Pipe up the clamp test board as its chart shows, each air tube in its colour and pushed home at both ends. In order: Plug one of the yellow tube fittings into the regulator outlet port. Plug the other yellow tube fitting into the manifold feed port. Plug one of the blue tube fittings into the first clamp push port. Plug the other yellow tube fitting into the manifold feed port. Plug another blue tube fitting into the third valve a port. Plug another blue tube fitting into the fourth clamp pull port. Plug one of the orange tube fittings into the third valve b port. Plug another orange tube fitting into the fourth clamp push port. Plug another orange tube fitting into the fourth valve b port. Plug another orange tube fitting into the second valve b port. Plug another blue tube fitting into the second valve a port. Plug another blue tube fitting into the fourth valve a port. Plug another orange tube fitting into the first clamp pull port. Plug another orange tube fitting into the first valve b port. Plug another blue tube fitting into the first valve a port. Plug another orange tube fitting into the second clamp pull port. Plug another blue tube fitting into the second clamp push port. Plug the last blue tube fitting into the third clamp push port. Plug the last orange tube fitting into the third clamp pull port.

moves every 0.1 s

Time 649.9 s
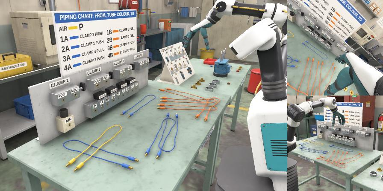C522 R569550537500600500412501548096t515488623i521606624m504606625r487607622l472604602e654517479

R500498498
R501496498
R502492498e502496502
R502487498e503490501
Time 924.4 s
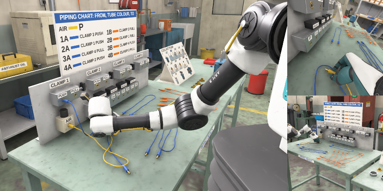C522 R462628458470593522561501579002t516533625i516557625m507544571r490540563l479539557e540581411

R500501499
hold
hold
Rt500507498i501495499
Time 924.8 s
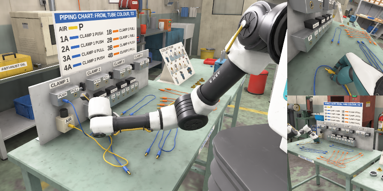C522 R462628458470593522561501579002t516533625i516556625m507544571r490540564l479539557e540581411

Rt500512496i501491497m500500498r500500498l500501498
Rt500514496i502489496m500500497r500500497
Ri502488496m500500497l501501498
Rm500500497r500500497l501501498
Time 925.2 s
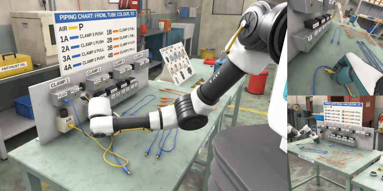C522 R462628458470593522561501579000t516535625i516556625m507544569r490540561l479540555e540581411

Rm500500497r500500497l500501498
Rm500500497l500500498
Rm500500497r500501497l500500498
R500500499
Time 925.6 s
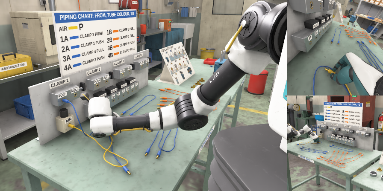C522 R462628458470593522561501579000t516535625i516556626m507544565r491541558l479541552e540581411

R501499499t501513496i502488496m500501498l500501498
R501498499m500501498r499501499
R501497499
R501496499
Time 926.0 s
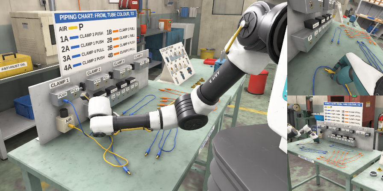C522 R462628458470593522561501579000t516536625i516556626m507545563r490542557l479542551e540581411

R500495499t500510497i501491497r500501499
R500496499t500506498i501494498m500500501r500501500l500500501
Rm500499502r500500501
Rm500499503r500500502l500499502
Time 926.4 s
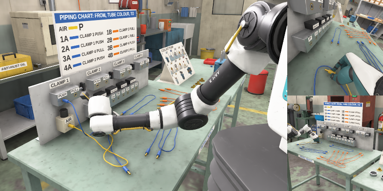C522 R462627458470593522561501579000t515535625i516556626m507544564r490542557l478542552e540581411

Rr500499502
hold
R502498499500502500500
R503497498500506500500
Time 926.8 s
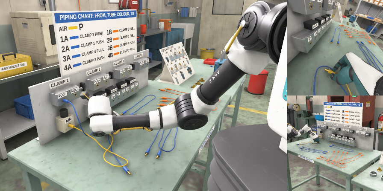C522 R463627458471593523563501578000t515535625i516556626m507544566r490541559l478541553e540581411

R504497497500509500500
R504498496501510500500
R504499497501508500500
R502500498500504500500
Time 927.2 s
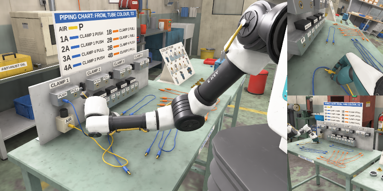C522 R464627457473593527572501570000t515535625i516556626m507544566r490541559l478541553e537581409

R501500500
hold
hold
hold
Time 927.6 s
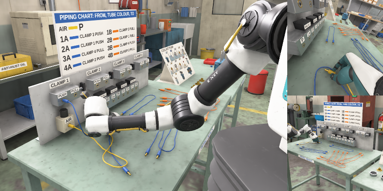C522 R464628457474593526572501569000t515535625i516556626m507544566r490541559l478541553e537580409

hold
hold
R501497499
R501496499
R501495499
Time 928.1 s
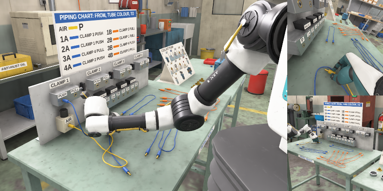C522 R464627457474593526572501569000t515535625i516556626m507544566r490541559l478541553e537580409

R501495499
hold
R500497500
hold
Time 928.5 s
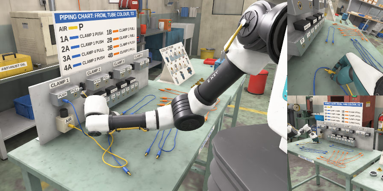C522 R464627457474593526572501569000t515535625i516556626m507544566r490541559l478541553e537580409

hold
hold
R502498497500504500500
R503498495500507500500
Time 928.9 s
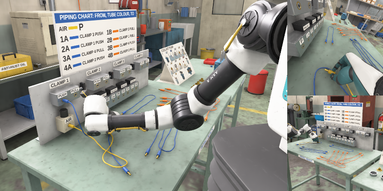C522 R464627457474593527574501567000t515535625i516556626m507544566r490541559l478541553e536580409

R503498495500509500500
R503498496500508500500
R502500497
R501502498
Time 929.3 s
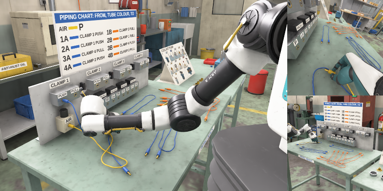C522 R465627456477593529580501560000t515535625i516556626m507544566r490541559l478541553e534580407

R501502499
hold
R501500499
hold
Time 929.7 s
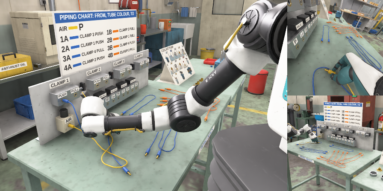C522 R465628456477593529580501560000t515535625i516556626m507544566r490541559l478541553e534580407

hold
Rt501508498i501493498m500500501l501500501
Rt501510497i501491497m499500500l501500500
R499498499500498500500t501511497i502490497m500500498r500501499l500501499
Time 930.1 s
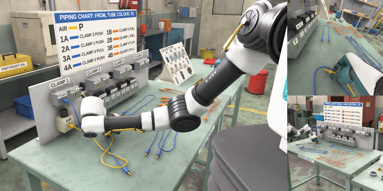C522 R465628456477593529580501561000t515535624i516556626m506544566r490541559l479541553e534580407

R497497499500495500500t501512497i502488496r500501498l500501498
R494496500500491500500t501513496i502487495m500501498
R493496500500487500500t500510497i501491497m500501498r500501498
R492498500501487500500t501507498i501494498m500501500r500500499
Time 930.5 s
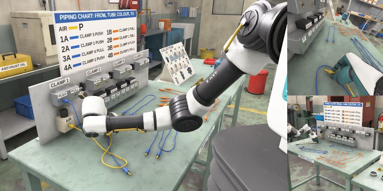C522 R462627456473593525570501571000t515536625i516555626m507545563r490543557l478542552e535580408

R493500500501488500500m500499501r500500501l500499501
R495501499500492500500m500499502r500499502
R498502499500496501500m500499502l501499502
R499502499
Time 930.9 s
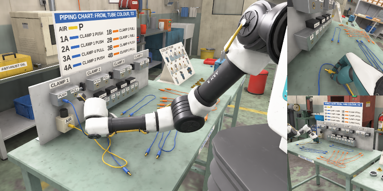C522 R460628456471593523563501578000t515536625i516556626m507544566r490542558l479540553e537581408

hold
Rt500508498i501492498
Rt500509497i501491497
Rt501510497i502489496m500501499r500501499l500501499
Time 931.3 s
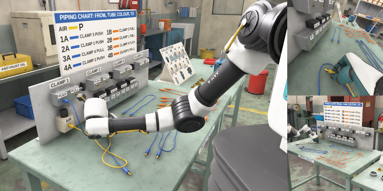C522 R460628456470593523563501578000t515536625i516556626m507544566r490542559l479540553e537581408

Rt501511497i502488496m500501498r500501498
Ri502489496l500501498
Rt501512496m500500498
Rt501510497i502490497
Rt500504499i500496499m499500500
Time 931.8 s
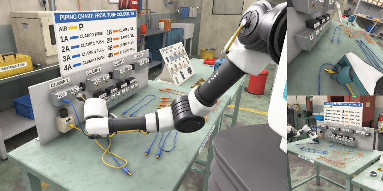C522 R460628456470593523563501578000t515536625i516556626m507545563r490543557l479542551e537581408

Rt500499500i500501500m500500501r500500501l500500501
Rt500497500i499503500
Rt500495500i499505500
Rt500493499i499508499m500500502r500500502l500499502
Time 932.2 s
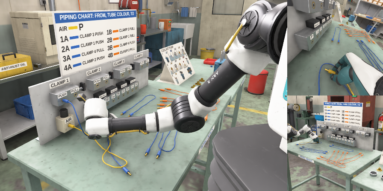C522 R460629456470593523563501578004t515533625i516558626m507545564r490543558l478542552e537581408

R501499499i499507499m500499507l501497503
Rt499495500i499507499r500497504l500499503
Rm500500504r500499503
Rt500502500i500500499m499500504r500498506l500500505
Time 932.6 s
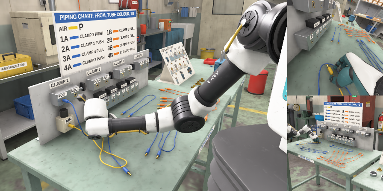C522 R460629456470593523563501577012t515528624i515566625m507544571r490541561l478540555e537581408

Rt500507499i501493499m500499501r500500503l501499503
Rt501511497i502489498m500499497r500500498l501500499
R500499499t500510497i501490498m500500497r500500497
R500499499t501507498m500500497r500500497
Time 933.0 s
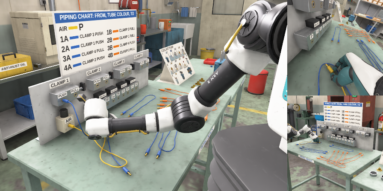C522 R460629456470593523563501577000t516536622i516557623m507543570r490540562l479540556e537581408

Rt500500501i500501500m500500497r500500497l500500498
Ri500501501l500500498
Rt500498501i500502501m500500497r499501498l500501498
Rm500501499
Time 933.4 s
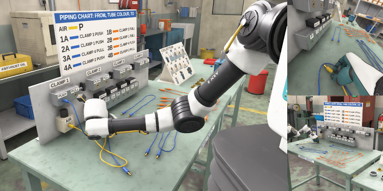C522 R460629455470593523563501577000t516536623i516558624m507543567r490541559l479540554e537581408

Rt499500500m500501500r500501500
R501499500t499494501i499505501m500500504r500499504l500499503
R501500499t499493501
Rt499493502
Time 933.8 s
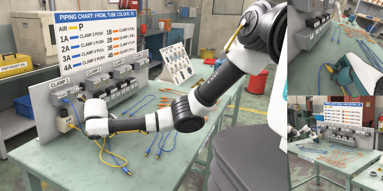C522 R460629456470593523563501577004t516533623i516562625m507544569r490540562l478540556e537581408

Rt498494502i499502501m500500502r500500502l500500502
Rt498497501i499502501m499500505r500500504l501499503
Rt499504499i500496499m500500503r500500502
Rt500506498i501494498m500500499r500501498l501500499
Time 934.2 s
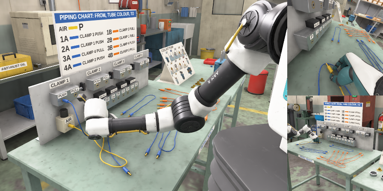C522 R460629456470593523563501577006t516532624i515563625m506543573r490540565l479539559e537581408

Rt500505499i501496499r500500497
R501501499t499497501i500503501m500500502r500500501l500500501
R501501500t498494501m500500502r500500502l500500502
Rt498493501i499505501m500500502r500500502
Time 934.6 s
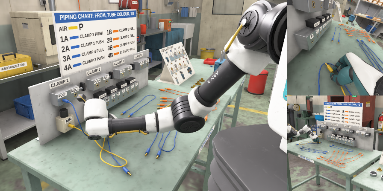C522 R460629456470593523563501577002t516535624i516561625m507543573r490540565l479539559e537581408

Rt498493501m500500501r500500501l500500501
Rt498493501
Ri499504501
hold
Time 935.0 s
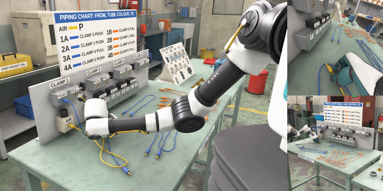C522 R460629456470593523563501577007t516531624i516562625m507543574r490540566l479539560e537581408

Rt498495501i499504501
hold
R501502498
R501503498t498496501i499504501
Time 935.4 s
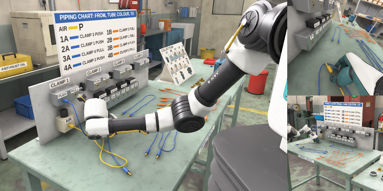C522 R460629456470592523563501577008t515530624i515563625m507543574r490540566l479539560e537581408

hold
hold
R501500499t497493501i498507501
R501496499
R500495500500506500500t498493501i499507501
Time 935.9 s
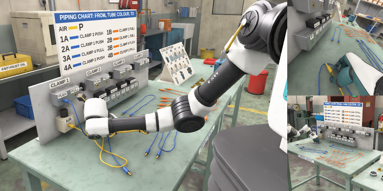C522 R460628456470593523563501577015t514525625i514568626m507543574r490540566l479539560e537581408

R498496501501513500500t500497501i500501500
R496497501502516501500t502503499i501497499
R497497501502516501500t502505499
R497497501501516501500
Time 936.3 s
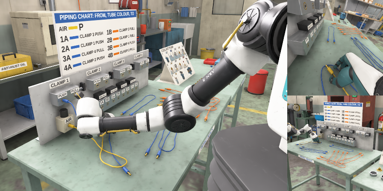C522 R459628457475592530577500563015t514526625i515567626m507543574r490540566l479539560e528578404

R497497502501517501500i500499500
R497498502502517501500
R498498501502515501500
R499500500501510501500
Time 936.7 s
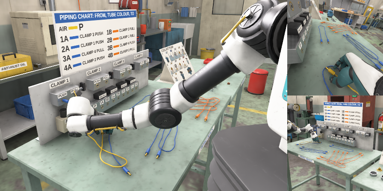C522 R457628458481591537590500544013t515527624i515566626m507543574r490540566l479539560e517572400

R500502500
hold
hold
hold
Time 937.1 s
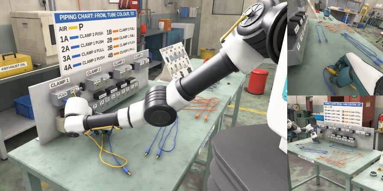C522 R457629458482591538591501540012t515527624i515566626m507543574r490540566l479539560e514570399

hold
hold
R502500499
R502501500
R502502500
